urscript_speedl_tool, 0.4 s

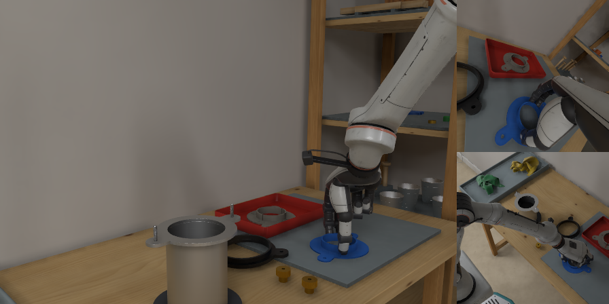R 244 371 961, 0 100 1, 4 -1 100, 71, tips 21 22 176, 34 114 178, 9 114 178, -14 57 90, -30 56 81. Base. Camera 404, 0 18 98, 100 0 0

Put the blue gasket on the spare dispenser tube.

speedl(in_tool([0.000, -0.003, -0.037, 0.00, 0.00, 0.00]), a=5)
rq_move(150)
set_thumb([0.000, 0.008, -0.001])
set_index([0.000, -0.007, 0.000])
set_middle([0.000, -0.007, 0.000])
set_ring([0.001, 0.003, -0.017])
set_little([-0.001, 0.003, -0.012])
set_base([0.000, 0.000, 0.000])
